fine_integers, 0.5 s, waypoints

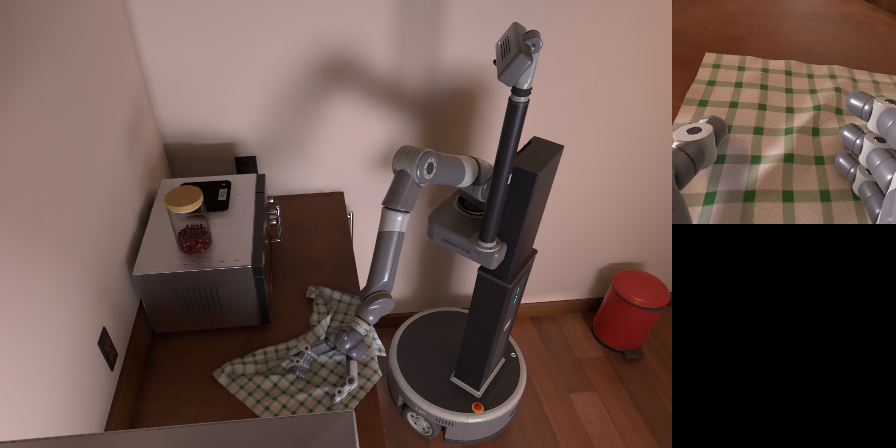R 75 810 952, 2 89 -45, 100 2 9, 99, tips 0 -62 176, 30 60 178, 0 60 178, -30 62 178. Camera -479 1373 2166, 50 -58 -64, -77 -64 -1
7473,81027,95217,-15072,-16197,-10184,9896,0,-6210,17605,3034,5981,17841,0,6016,17818,-3034,6179,17803

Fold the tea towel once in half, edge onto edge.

7201,84636,94925,-15080,-16151,-10064,9978,0,-6226,17597,3034,6022,17839,0,6015,17813,-3034,5993,17787
